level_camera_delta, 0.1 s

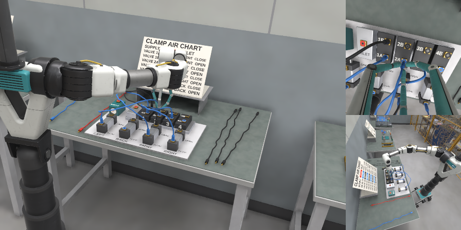R -28 847 1606, -7 100 -4, 79 3 -62, 16, tips 0 -15 199, 12 7 199, -13 7 199. Base. Camera 1803, 2 48 87, 100 -5 0

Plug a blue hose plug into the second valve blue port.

R499501500505500492501t500501500i500500500m499500500 B500500500
